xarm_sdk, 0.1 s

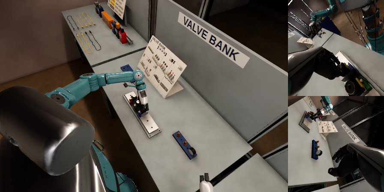R 481 -260 172, 50 19 -85, 45 78 44, 30, tips 15 24 125, 24 69 125, 6 69 125. L 461 271 106, -1 -4 -100, 9 99 -4, 16, tips 21 -31 125, 24 -64 126, 5 -59 125. Base. Camera 182 -229 977, 30 53 -79, 87 -49 0
right.set_servo_cartesian([481.1, -259.8, 172.1, 152.7, 17.9, 141.1])
right.set_gripper_position(264)
right.move_thumb(15.1, 24.2, 124.8)
right.move_index(23.8, 69.1, 125.4)
right.move_middle(6.4, 69.1, 125.3)
left.set_servo_cartesian([460.9, 271.3, 105.8, -177.5, -0.1, 174.8])
left.set_gripper_position(143)
left.move_thumb(21.4, -30.6, 124.6)
left.move_index(23.6, -64.1, 125.8)
left.move_middle(4.7, -59.4, 125.0)
base.move(0.0, 0.0, 0.0)

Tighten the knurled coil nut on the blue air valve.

right.set_servo_cartesian([480.7, -259.9, 172.2, 152.7, 17.9, 141.1])
right.set_gripper_position(266)
right.move_thumb(14.7, 24.0, 124.4)
right.move_index(23.5, 69.4, 125.6)
left.set_servo_cartesian([459.6, 271.2, 105.8, -178.6, -0.2, 179.3])
left.set_gripper_position(159)
left.move_thumb(21.4, -29.6, 124.5)
left.move_index(23.6, -66.1, 125.9)
left.move_middle(4.7, -61.4, 125.0)
